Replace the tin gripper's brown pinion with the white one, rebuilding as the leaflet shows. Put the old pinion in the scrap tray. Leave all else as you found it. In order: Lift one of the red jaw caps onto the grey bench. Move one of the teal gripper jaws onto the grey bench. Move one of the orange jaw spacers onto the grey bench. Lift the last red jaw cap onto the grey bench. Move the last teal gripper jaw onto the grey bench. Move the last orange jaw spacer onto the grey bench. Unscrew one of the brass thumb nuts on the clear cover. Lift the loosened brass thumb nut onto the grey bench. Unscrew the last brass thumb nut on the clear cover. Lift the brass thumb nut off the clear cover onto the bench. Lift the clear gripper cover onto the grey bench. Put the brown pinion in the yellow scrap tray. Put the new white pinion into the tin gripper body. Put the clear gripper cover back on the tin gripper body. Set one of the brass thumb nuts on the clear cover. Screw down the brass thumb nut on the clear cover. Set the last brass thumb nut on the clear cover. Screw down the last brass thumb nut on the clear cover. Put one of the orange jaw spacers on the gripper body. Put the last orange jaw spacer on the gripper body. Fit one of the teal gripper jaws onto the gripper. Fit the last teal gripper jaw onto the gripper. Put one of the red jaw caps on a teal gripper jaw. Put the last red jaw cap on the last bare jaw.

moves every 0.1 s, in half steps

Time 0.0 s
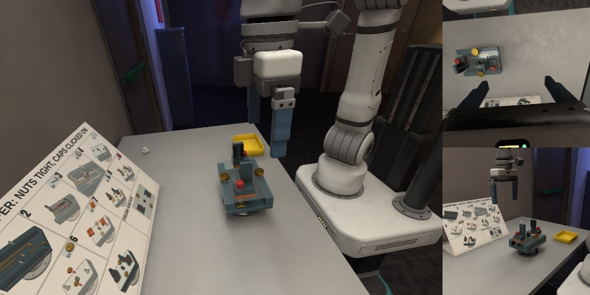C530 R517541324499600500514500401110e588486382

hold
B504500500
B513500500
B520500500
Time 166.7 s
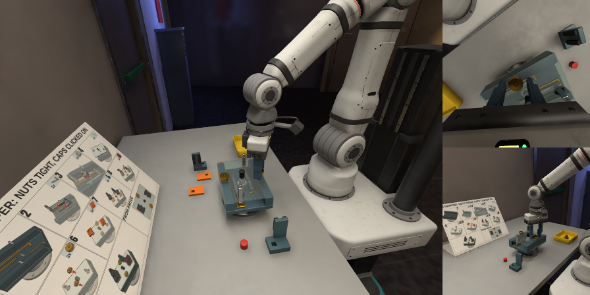C530 R523593366500600500479500402039e598486391

R500500500500382500500
R500498500500382500500
R500498500500380500500
R499500502500380500500
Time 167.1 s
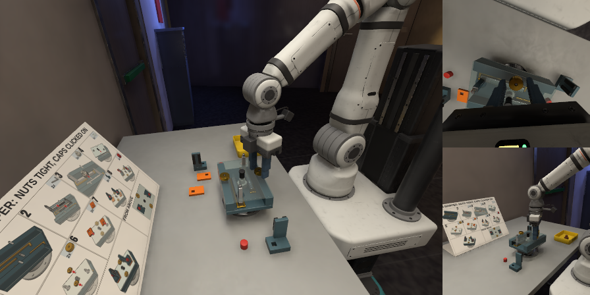C530 R523593366500600500562500422039e598486391

R500500500500382500500
R500500500498382499500
R500500500498380499500
R500500500500380500500
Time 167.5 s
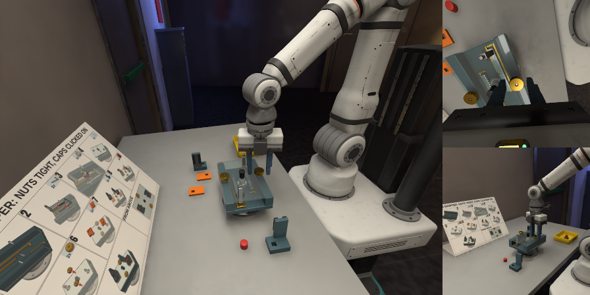C530 R523593366500600500600500498039e598486391

R500500500499382502500
R500500500499390502461
R502500501500430500500
R500500500500474500500
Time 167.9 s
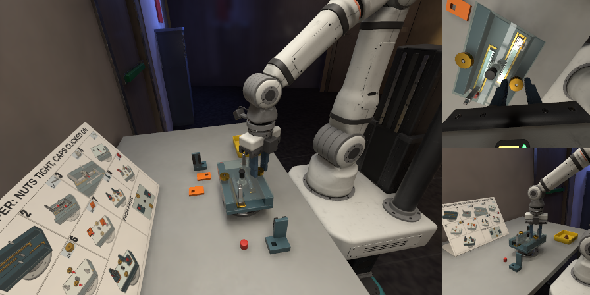C530 R523593366500600500575500566028e598486391

hold
R500500500500508500500
R500500500500550500500
R500500500500594500500
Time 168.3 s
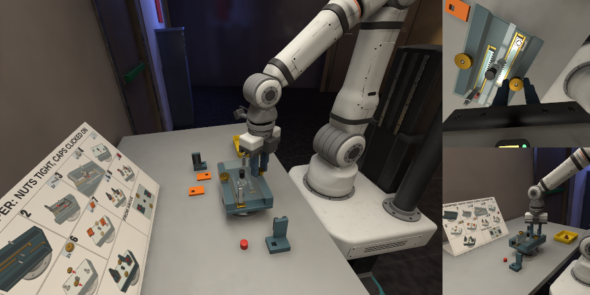C530 R523593366500600500583500555027e598486391

R500500500500614500500
R500500500500618500500
R500500500500620500500
R500500500500620500500
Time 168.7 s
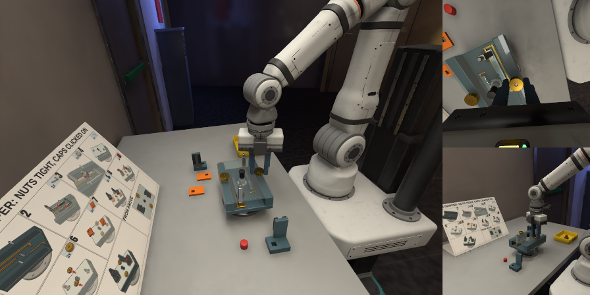C530 R523593366500600500596500473027e599486391

R500500500500618500500
R500500500501618498500
R500500500501620498500
R500500500501620498500
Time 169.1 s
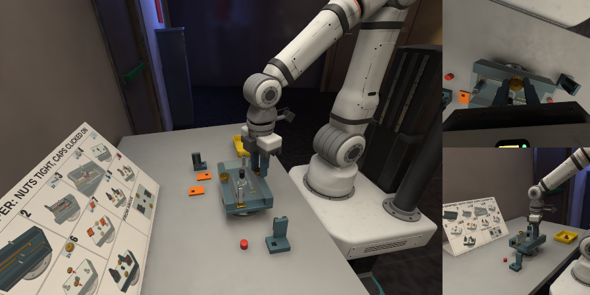C530 R523593366500600500540500408027e598486391

R500500500500620500500
R500500500500620500500
R500500500501618498500
R500500500502618499500
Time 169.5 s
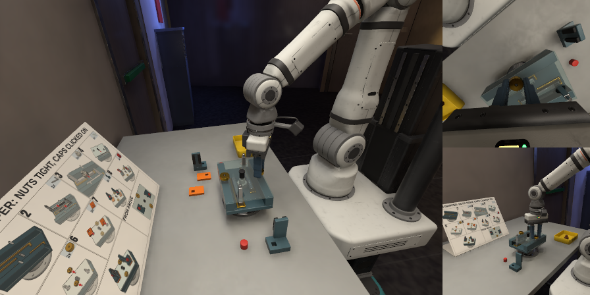C530 R523593366500600500454500411027e598486391

R500500500502620499500
R500500500502620501500
R500500500500620500500
R500500500501618498500
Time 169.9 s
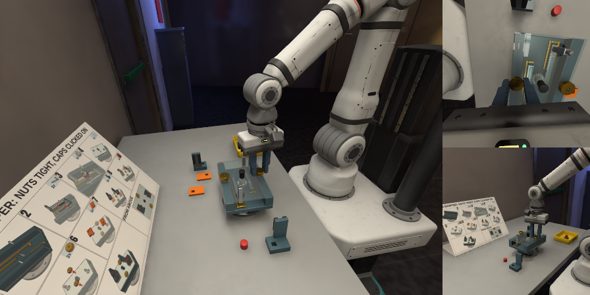C530 R523593367500600500402500480027e598486391

R500500500501618498500
R500500500501620498500
R500500500501620498500
R500500500501612498515
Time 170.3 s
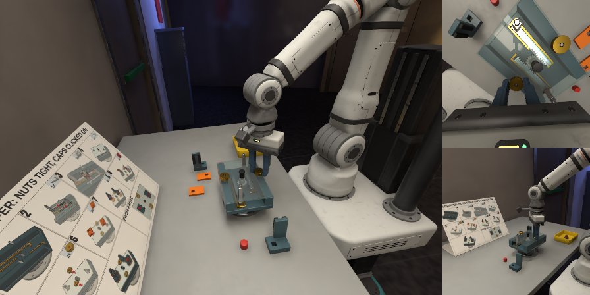C530 R523593366500600500422500563027e598486391

R500500500501570498512
hold
R500500500500504500500
hold
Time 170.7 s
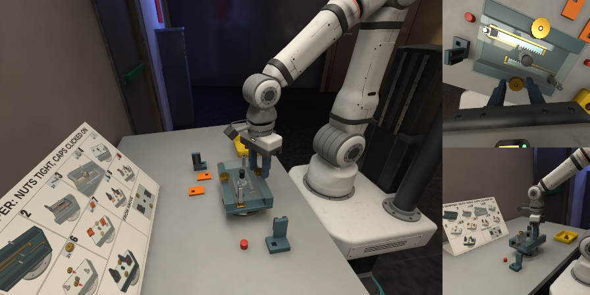C530 R523593366500600500445500584039e598486391

hold
hold
R500500500500450500500
R500500500500402500500
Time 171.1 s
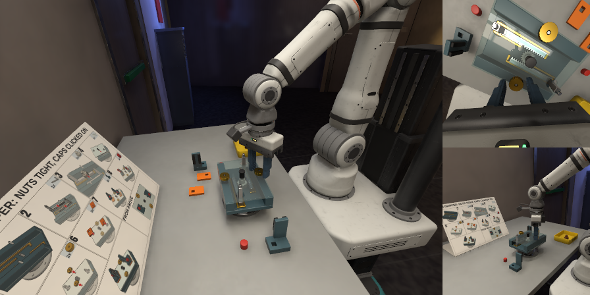C530 R523593367500600500427500568039e598486391

R500498500500382500500
R500498500500380500500
R500500500500380500500
R500500500498382499500
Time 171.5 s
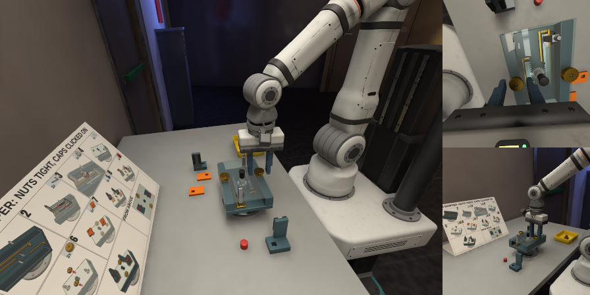C530 R523593366500600500401500486039e598486391

R500500500498382499500
R500500500500382500500
R500500500500380500500
R500500500500380500500
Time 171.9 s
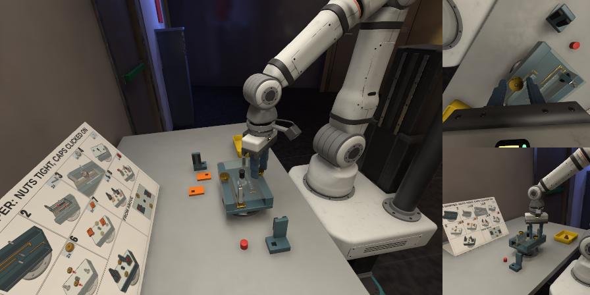C530 R523593366500600500448500415039e598486391

R500500500498382499500
R500500500498382499500
R500500500500380500500
R500500500500380500500
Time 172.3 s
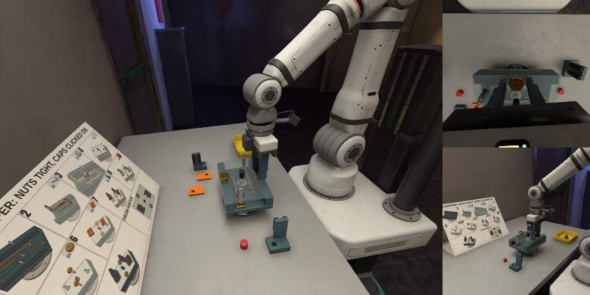C530 R523593366500600500533500406039e598486391

R500500500500382500500
R500500500500382500500
R500498500500380500500
R500498500498380499500
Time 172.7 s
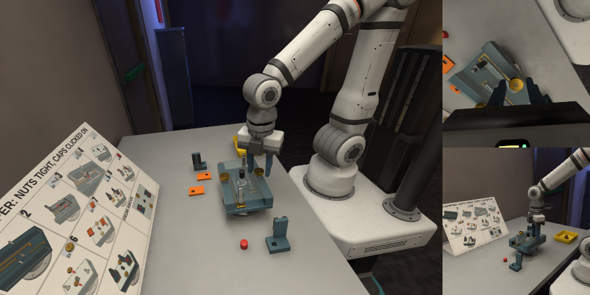C530 R523593366500600500594500466039e598486391

R500500500498382499500
R500500500499382502500
R500500500499380502500
R500500500500388500461
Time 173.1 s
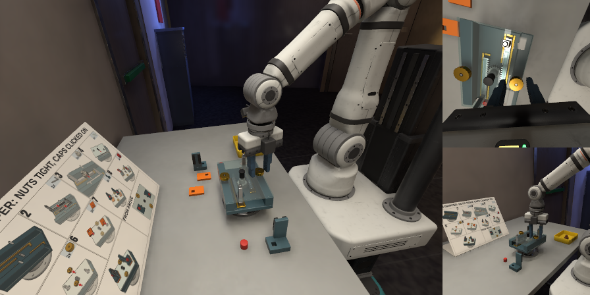C530 R523593366500600500586500551039e598486391

R500500500500430500500
R500500500500474500500
hold
hold
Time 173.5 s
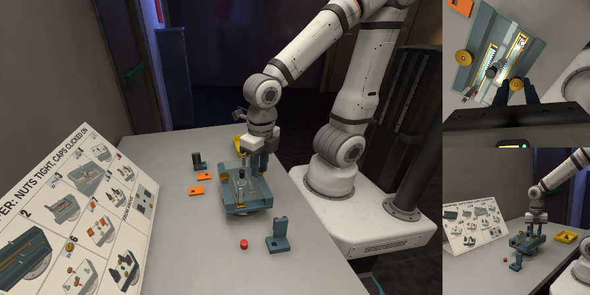C530 R523593366500600500574500568027e598486391

hold
R500500500500508500500
R500500500500550500500
R500500500500594500500
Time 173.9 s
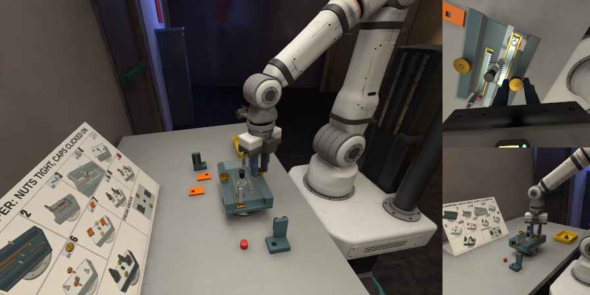C530 R523593366500600500588500547027e598486391

R500500500500614500500
R500500500500618500500
R500500500500620500500
R500500500501620498500
